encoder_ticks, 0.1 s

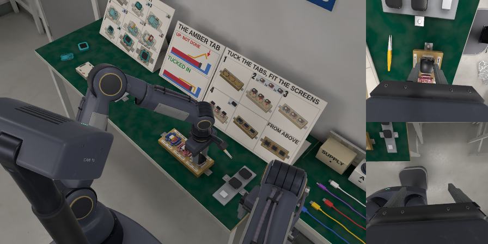R joints -22 -11 -8 107 -21 90 16, 301 -255 284, 0 0 -100, 0 -100 0, 110. L joints -4 44 19 93 -38 58 -51, 491 86 54, 0 0 -100, -100 8 0, 35. Torso joints 455. Camera -81 -337 1085, 48 43 -76, 66 -75 0
1799,1921,1961,3262,1810,3068,2225,110,1999,2549,2262,3101,1612,2713,1466,35,455

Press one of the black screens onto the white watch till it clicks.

1799,1921,1961,3262,1810,3068,2225,110,2009,2553,2256,3108,1606,2699,1461,30,455
